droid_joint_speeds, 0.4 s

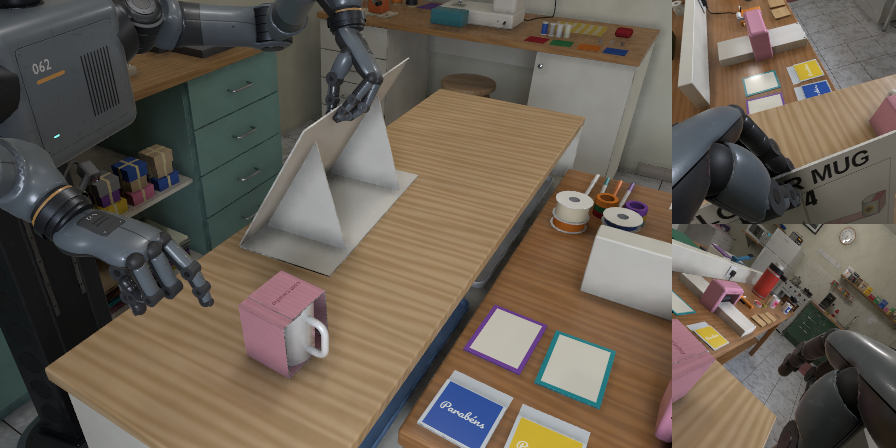R joints -20 74 27 130 -126 55 -145, 493 -315 179, 34 -2 -94, 94 -2 34, 54, tips 17 -2 123, 28 94 125, 6 44 75, -13 40 67. L joints 52 62 -27 116 85 -89 61, 542 132 251, -35 -36 -87, -94 12 32, 0, tips 16 -37 124, 24 -51 125, 6 -51 125, -13 -50 122. Torso joints 656. Camera 855 -725 616, -29 79 -54, 94 35 0

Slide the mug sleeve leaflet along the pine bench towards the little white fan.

[0.00, 0.00, 0.00, 0.00, 0.00, 0.00, 0.00, 0.44, 0.000, 0.000, 0.000, 0.000, 0.000, 0.000, 0.000, 0.000, 0.000, 0.000, 0.000, 0.000, 0.02, -0.01, -0.01, -0.03, 0.01, -0.01, -0.02, 0.98, -0.006, 0.048, 0.016, 0.002, -0.032, 0.011, 0.000, -0.017, 0.005, 0.000, -0.020, 0.006, 0.000]
